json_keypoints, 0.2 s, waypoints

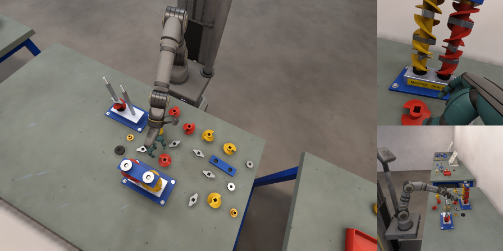R 564 181 823, 17 47 -87, 94 -34 0, 26, tips 13 12 105, 12 66 105, 6 37 62. Base. Camera 707 327 1502, -41 -12 -90, -44 90 8
{"arm": {"points": [543.9, 124.2, 927.1, 542.6, 188.6, 823.2, 586.3, 172.9, 823.3], "thumb": [12.6, 12.3, 104.9], "index": [12.4, 66.1, 105.4], "middle": [5.6, 36.6, 62.2]}, "base": [0.0, 0.0, 0.000]}

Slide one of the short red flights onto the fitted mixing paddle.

{"arm": {"points": [551.2, 142.9, 913.3, 549.6, 207.4, 809.5, 593.7, 191.6, 809.5], "thumb": [13.2, 11.5, 104.8], "index": [12.5, 66.1, 105.5], "middle": [5.6, 36.7, 61.7]}, "base": [0.0, -0.1, 0.000]}
